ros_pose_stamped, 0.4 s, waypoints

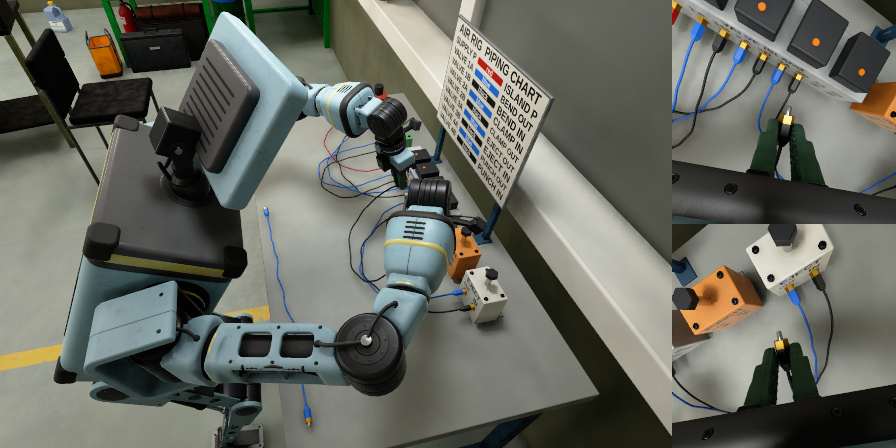R 616 -122 152, 28 2 -96, -29 -95 -10, 14. L 621 139 149, 27 -3 -96, 25 -96 10, 14. Base. Camera 268 -604 861, 16 66 -74, 97 -23 0
right_pose: {position: {x: 0.6163, y: -0.1225, z: 0.1523}, orientation: {x: -0.979, y: 0.152, z: -0.136, w: 0.029}}
right_gripper: {position: 0.0140}
left_pose: {position: {x: 0.6209, y: 0.1390, z: 0.1490}, orientation: {x: 0.982, y: 0.134, z: 0.133, w: 0.032}}
left_gripper: {position: 0.0138}
base: {forward: 0.0000, left: 0.0000, turn_left: 0.000}

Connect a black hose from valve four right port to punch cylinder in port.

right_pose: {position: {x: 0.6374, y: -0.0760, z: 0.1023}, orientation: {x: -0.989, y: 0.036, z: -0.132, w: 0.063}}
right_gripper: {position: 0.0000}
left_pose: {position: {x: 0.6387, y: 0.0835, z: 0.0990}, orientation: {x: 0.989, y: 0.027, z: 0.130, w: 0.063}}
left_gripper: {position: 0.0000}
base: {forward: -0.0005, left: -0.0001, turn_left: 0.000}
